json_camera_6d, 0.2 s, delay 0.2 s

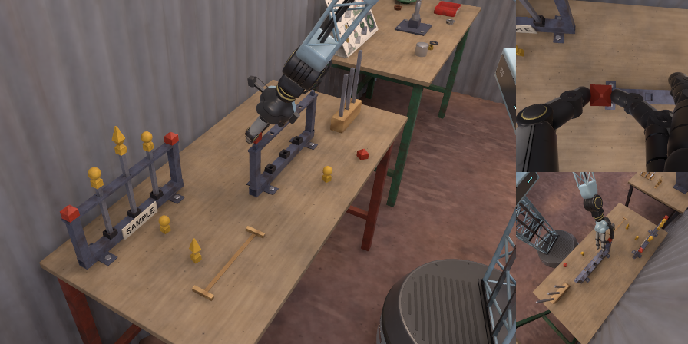R -4 -112 1333, -41 50 76, 53 -55 65, 25, tips 0 -27 175, 30 98 175, 0 21 177, -30 101 174. Base. Camera 964, 0 -79 -61
{"arm": {"position": [-0.004, -0.112, 1.333], "rotation": [-0.738, -0.674, 0.038, 0.532, -0.546, 0.647], "gripper": 0.025, "thumb": [0.000, -0.027, 0.175], "index": [0.030, 0.098, 0.175], "middle": [0.000, 0.021, 0.177], "ring": [-0.030, 0.101, 0.174]}, "base": [0.000, 0.000, 0.000]}

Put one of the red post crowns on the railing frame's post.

{"arm": {"position": [-0.002, -0.109, 1.336], "rotation": [-0.738, -0.674, 0.041, 0.532, -0.543, 0.649], "gripper": 0.010, "thumb": [0.000, -0.017, 0.173], "index": [0.030, 0.098, 0.175], "middle": [0.000, 0.006, 0.171], "ring": [-0.030, 0.101, 0.174]}, "base": [0.000, 0.000, 0.000]}
